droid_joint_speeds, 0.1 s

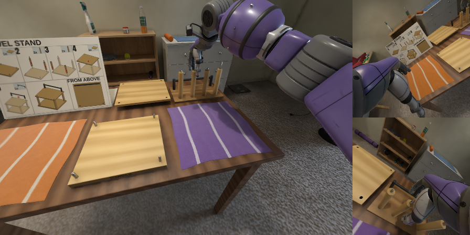R joints 136 27 -78 51 -110 71 -157, 767 -214 146, 0 0 -100, 100 0 0, 60, tips 15 9 124, 24 84 126, 6 84 125, -10 40 66. L joints 22 87 80 113 99 -115 22, 343 422 292, 0 0 -100, -100 0 0, 96, tips 15 12 123, 21 -106 124, 4 -106 125, -13 -107 122. Torso joints 210. Base. Head -12 40. Camera 227 -18 348, 75 -16 -64, -21 -98 0

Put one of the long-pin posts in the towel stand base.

[-0.09, 0.07, -0.02, 0.13, -0.04, -0.07, 0.09, 0.37, 0.000, 0.000, 0.000, 0.000, 0.000, 0.000, 0.000, 0.000, 0.000, 0.000, 0.000, 0.000, 0.00, 0.00, 0.00, 0.00, 0.00, 0.00, 0.00, 0.00, 0.000, 0.000, 0.000, 0.000, 0.000, 0.000, 0.000, 0.000, 0.000, 0.000, 0.000, 0.000, 0.000, 0.000, 0.000, 0.00, 0.00, 0.00]
